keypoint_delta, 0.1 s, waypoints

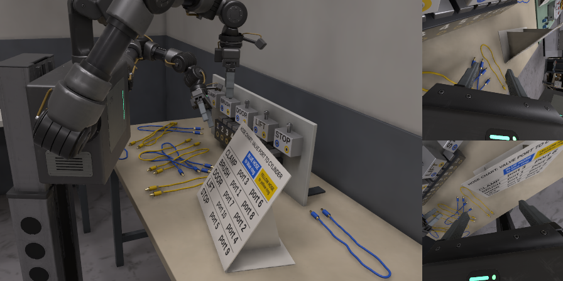R 60 289 1137, 0 100 0, -1 0 -100, 110. L 3 510 1477, 28 67 -69, -31 -61 -73, 60. Base. Camera 687, 1 37 93, 100 -3 0

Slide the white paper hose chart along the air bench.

R500500499 L519528471497449481523458457 B501500500
